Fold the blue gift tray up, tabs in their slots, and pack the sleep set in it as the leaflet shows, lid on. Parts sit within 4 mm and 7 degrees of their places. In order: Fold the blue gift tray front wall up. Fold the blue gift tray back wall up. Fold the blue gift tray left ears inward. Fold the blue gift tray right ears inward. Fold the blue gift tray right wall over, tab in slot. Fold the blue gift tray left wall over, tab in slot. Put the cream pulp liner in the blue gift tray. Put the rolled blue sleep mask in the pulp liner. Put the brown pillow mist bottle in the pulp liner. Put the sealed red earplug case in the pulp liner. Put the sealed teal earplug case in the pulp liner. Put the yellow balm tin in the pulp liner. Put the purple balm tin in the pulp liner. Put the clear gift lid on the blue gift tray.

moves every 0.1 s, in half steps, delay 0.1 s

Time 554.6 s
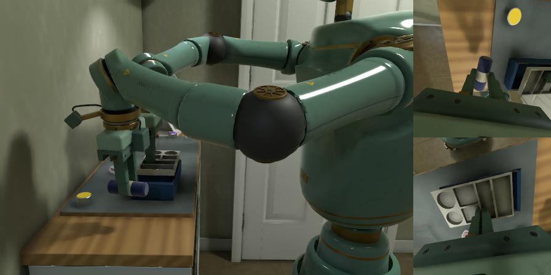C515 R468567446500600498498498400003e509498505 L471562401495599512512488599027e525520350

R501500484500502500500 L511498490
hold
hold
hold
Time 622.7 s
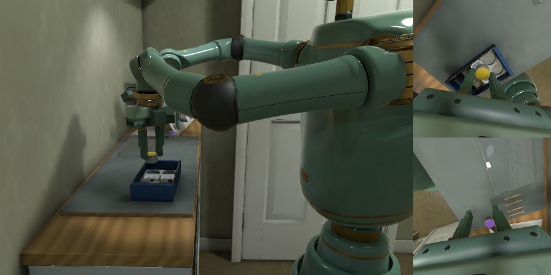C515 R475565541498600500401498515045e535497574 L475562449496600505574500567032e511520389

R502508534500514500500 L504502512
R501506532500514500500 L504504509
R500506531500512500500 L502506508
R501508529502510501500 L501508506
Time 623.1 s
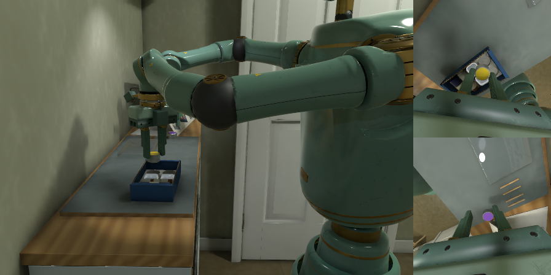C515 R475567549498600500404499527045e538499577 L477563452496600505574500567032e511520391

R505508527502510501500 L504510505
R504506524500508500500 L502514504
R502506520500508500500 L501514503e501518503
R503504511
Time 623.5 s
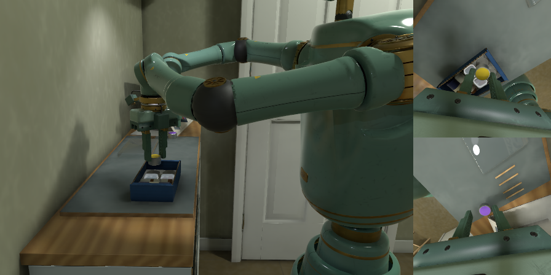C515 R476568555498600500406498534045e540500578 L477566454496600505574500567032e511521392

hold
hold
hold
hold
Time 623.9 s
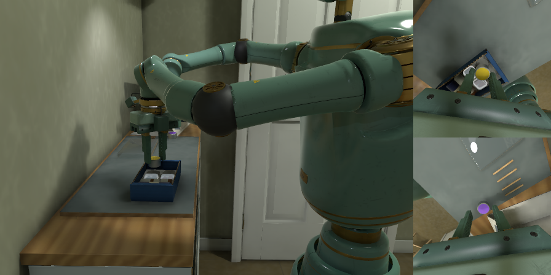C515 R476569557498600501407498536045e540501579 L477567454495600505574500567032e511523393

L500504500
L500508500
L500510500500502500500
L499510502
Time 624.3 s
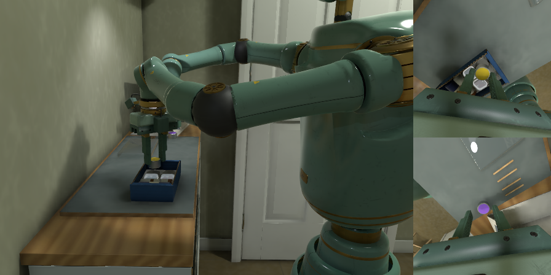C515 R476569557498600501407498536045e540501579 L477568454496600505574500567032e511524393

L501512503
L502512501
L500510500
L499508502
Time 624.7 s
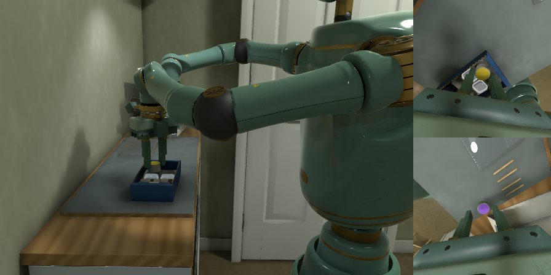C515 R476569557498600501407498536045e540501579 L476571454496600505575500566032e512525393

hold
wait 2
L500500500
hold
L500502500
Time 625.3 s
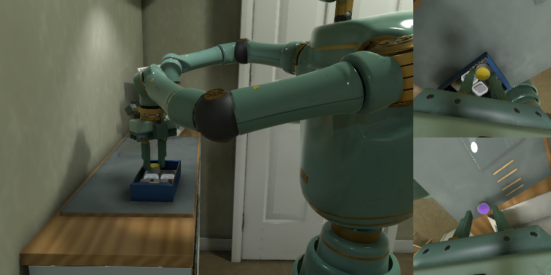C515 R476569557498600501407498536045e540501579 L476572455496600505575500566032e512526394

L498504499
L498504499
L500506500
L502506501
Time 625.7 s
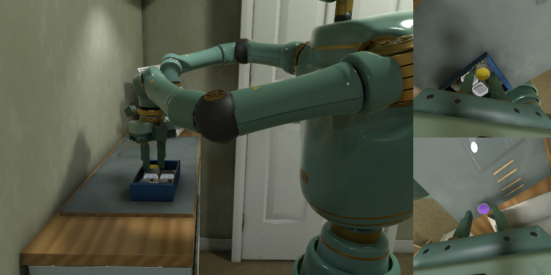C515 R476569557498600501407498536045e540501579 L476573455496600505575500566032e512527394

L503506499
L501504498
L500498500
hold
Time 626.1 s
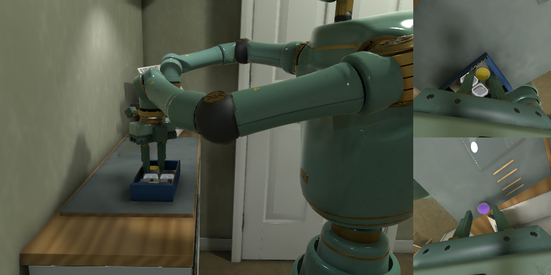C515 R476569557498600501407498536045e540501579 L476574455495600505575500566032e512527394

hold
L503498499
hold
hold
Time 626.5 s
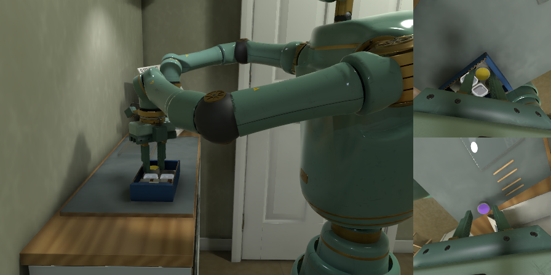C515 R476569557498600501407498536045e540501579 L476574455496600505575500566032e512527394

L501500498500500500505
hold
hold
hold
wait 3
